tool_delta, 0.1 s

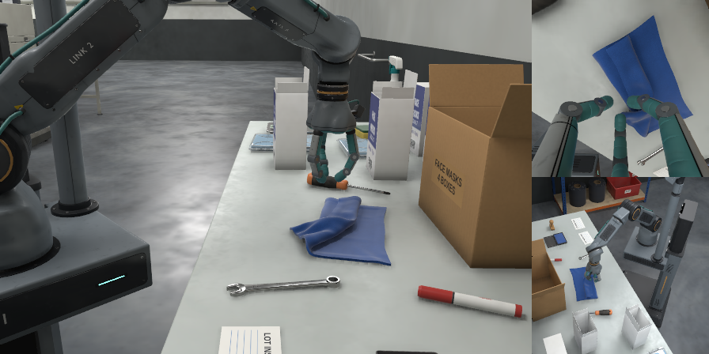R 126 283 912, 0 100 -1, 26 0 -97, 24, tips 0 -20 146, 17 10 147, -17 10 147. Camera 380, 0 30 95, 100 0 0

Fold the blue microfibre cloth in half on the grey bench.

R539469509500501478501t500500500i500500500m500500500
